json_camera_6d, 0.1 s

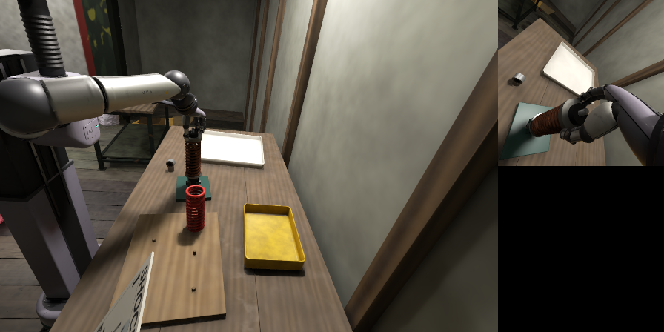R -183 -100 763, -12 86 50, 37 -43 82, 52, tips 13 5 104, 20 70 106, 5 70 106, -9 34 55. Base. Camera 539, 12 -86 -50
{"arm": {"position": [-0.183, -0.100, 0.763], "rotation": [-0.923, -0.282, 0.263, 0.367, -0.432, 0.824], "gripper": 0.052, "thumb": [0.013, 0.005, 0.104], "index": [0.020, 0.070, 0.106], "middle": [0.005, 0.070, 0.106], "ring": [-0.009, 0.034, 0.055]}, "base": [0.000, 0.000, 0.000]}

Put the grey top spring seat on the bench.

{"arm": {"position": [-0.182, -0.103, 0.760], "rotation": [-0.923, -0.282, 0.263, 0.367, -0.431, 0.824], "gripper": 0.035, "thumb": [0.015, 0.034, 0.100], "index": [0.019, 0.061, 0.105], "middle": [0.005, 0.061, 0.103], "ring": [-0.009, 0.034, 0.053]}, "base": [0.000, 0.000, 0.000]}
